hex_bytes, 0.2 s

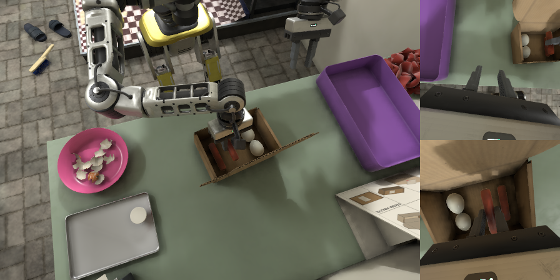R 87 626 221, 10 97 -22, -90 0 -43, 21. L 292 518 441, 9 85 -52, -99 0 -17, 36. Base. Camera 1498, 4 94 35, 100 -4 0

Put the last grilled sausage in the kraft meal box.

7B07FD936800800800D42800800800800800800AC2800800800
